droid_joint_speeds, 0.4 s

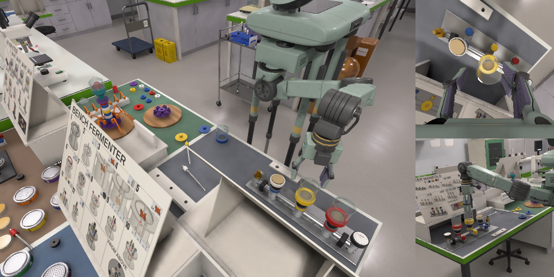R joints -92 108 73 85 73 107 151, 588 382 189, 0 0 -100, -50 87 0, 71. Torso joints 579. Base. Camera 1098 486 729, -52 -54 -66, -71 70 -2

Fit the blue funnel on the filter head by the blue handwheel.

[-0.14, 0.03, -0.24, 0.67, -0.28, -0.03, -0.54, 0.38, 0.000, 0.000, 0.000, 0.000]
